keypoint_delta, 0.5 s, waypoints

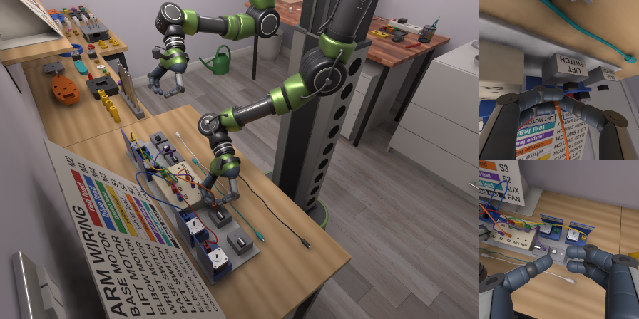R -238 471 770, -38 80 -47, -82 -6 56, 18, tips 0 -18 129, 12 17 131, -12 17 131. L -56 641 471, -22 63 -75, 89 -19 -42, 0, tips 0 7 130, 12 -3 128, -12 -12 131. Base. Camera 1502, 1 70 72, 100 -2 0

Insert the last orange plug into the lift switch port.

R500500500503501497496500502t500500500i500500500m500500500 L499504500501500500501500500t500490494i500506497m500516489 B500500500
